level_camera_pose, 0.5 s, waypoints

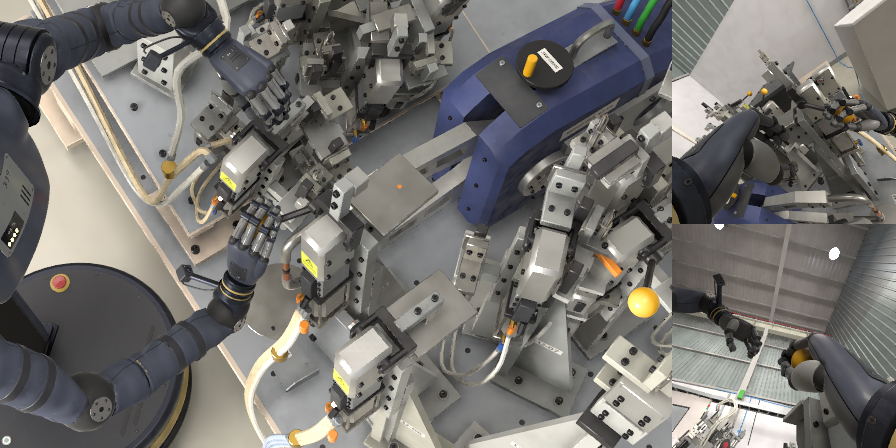R -89 1526 746, 49 -28 83, -10 -96 -26, 0, tips 16 62 116, 22 69 124, 4 81 123, -13 82 121, -27 95 107. L -96 1427 865, 31 92 -26, -69 40 60, 35, tips 15 -22 125, 21 -72 125, 4 -72 125, -12 -73 122, -28 -75 109. Camera 2157, 2 91 42, 100 -2 0
R478882437549472583490404474000t500500500i500500500m500500500r500500500l500500500 L476857466531592474431540560035t500500500i500500500m500500500r500500500l500500500

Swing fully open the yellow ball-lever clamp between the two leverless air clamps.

R477878437548471583491404472058t499455508i499524501m500523501r501520500l500507497 L477857467530592474431540560035
